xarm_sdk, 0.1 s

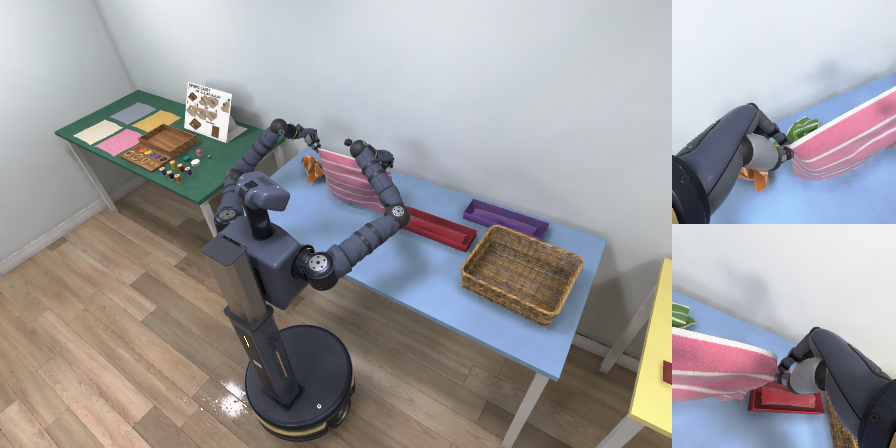R 654 -118 282, 15 -5 -99, 95 -29 16, 0, tips 13 39 125, 16 52 126, 6 45 63, -10 43 56, -22 42 51. L 632 217 304, 14 -36 -92, -99 0 -15, 0, tips 15 -40 125, 16 -53 126, 7 -45 63, -10 -43 56, -22 -42 51. Base. Camera -560 -869 1336, 55 48 -69, 58 -81 -10
right.set_servo_cartesian([654.4, -117.8, 282.4, 171.1, 0.0, 73.1])
right.set_gripper_position(0)
right.move_thumb(13.2, 38.9, 125.2)
right.move_index(16.4, 52.0, 125.8)
right.move_middle(6.4, 44.9, 62.9)
right.move_ring(-9.7, 42.9, 55.9)
right.move_little(-21.8, 41.6, 51.2)
left.set_servo_cartesian([632.2, 217.0, 304.3, -170.9, -20.8, -93.5])
left.set_gripper_position(0)
left.move_thumb(14.7, -39.7, 124.7)
left.move_index(16.3, -53.2, 126.1)
left.move_middle(6.5, -44.8, 62.9)
left.move_ring(-10.0, -42.5, 56.0)
left.move_little(-21.7, -41.5, 50.8)
base.move(0.0, 0.0, 0.0)

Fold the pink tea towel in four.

right.set_servo_cartesian([665.9, -120.5, 296.9, 170.5, -0.1, 72.4])
right.move_thumb(16.7, 53.1, 120.7)
right.move_index(18.6, 38.0, 120.6)
right.move_middle(6.5, 44.6, 63.0)
right.move_ring(-9.8, 42.5, 55.8)
right.move_little(-21.4, 41.3, 51.8)
left.set_servo_cartesian([653.8, 215.6, 319.7, -169.9, -20.4, -93.9])
left.move_thumb(15.7, -52.6, 119.9)
left.move_index(18.3, -39.4, 121.1)
left.move_middle(6.5, -44.7, 62.9)
left.move_ring(-10.1, -42.8, 55.9)
left.move_little(-21.3, -41.5, 50.7)
